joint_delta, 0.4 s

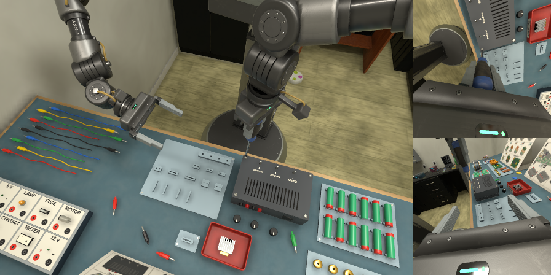R joints 80 40 -121 91 10 40 -114, 513 -85 167, -11 96 -25, 99 12 0, 110. L joints 113 17 -114 121 -64 10 84, 436 128 221, 0 0 -100, 95 -30 0, 29. Torso joints 779. Base. Camera 777 200 719, -45 -28 -85, -50 86 -2

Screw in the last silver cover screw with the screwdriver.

L493500497500501492499471 B500500500
